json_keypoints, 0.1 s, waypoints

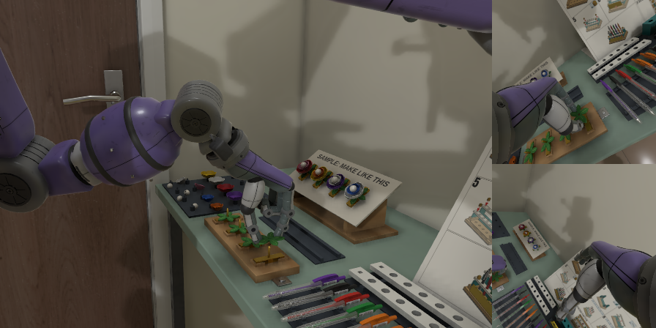R 493 -163 372, 0 0 -100, 95 30 0, 96, tips 15 -12 123, 21 106 124, 4 106 125, -13 107 122. L 441 45 55, 0 0 -100, -99 13 0, 11, tips 16 -28 124, 15 -64 126, 6 -44 71, -10 -40 63. Base. Camera 83 -458 339, 51 82 -27, 85 -53 1
{"right": {"points": [493.3, -162.6, 491.7, 438.0, -180.4, 371.8, 548.5, -145.4, 371.7], "thumb": [15.0, -12.0, 123.1], "index": [21.1, 105.7, 124.2], "middle": [4.0, 106.2, 125.3], "ring": [-12.5, 106.7, 121.6]}, "left": {"points": [440.2, 45.7, 175.2, 425.0, 47.5, 55.1, 456.0, 43.4, 55.2], "thumb": [16.1, -27.6, 124.3], "index": [15.4, -63.9, 125.6], "middle": [6.3, -43.9, 70.6], "ring": [-10.0, -40.4, 62.6]}, "base": [0.0, 0.0, 0.000]}

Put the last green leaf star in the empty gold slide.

{"right": {"points": [492.4, -163.7, 492.0, 437.1, -181.7, 372.1, 547.5, -146.2, 371.9], "thumb": [14.9, -11.9, 123.1]}, "left": {"points": [439.8, 44.6, 171.1, 429.8, 45.9, 51.1, 449.6, 43.4, 51.1], "thumb": [15.1, -30.6, 123.3], "index": [15.3, -60.6, 125.7], "middle": [6.2, -43.7, 71.1], "ring": [-10.0, -40.4, 62.5]}, "base": [-0.6, 0.6, 0.000]}
